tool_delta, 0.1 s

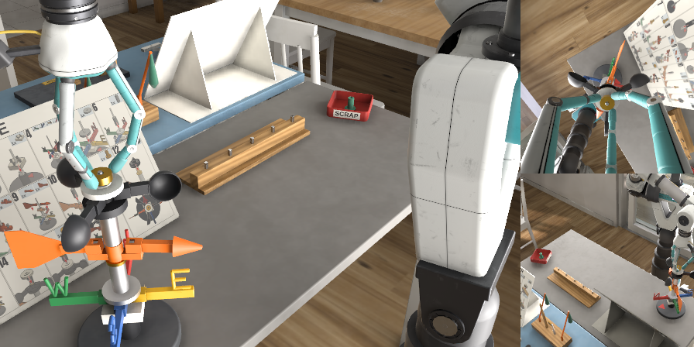R -206 407 617, 0 100 0, 18 0 98, 28, tips 0 -20 199, 18 5 199, -11 18 198. Base. Camera 1462, 0 55 83, 100 0 0

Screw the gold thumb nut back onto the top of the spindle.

R500500500500500500507t500495501i504506500m491499501 B500500500
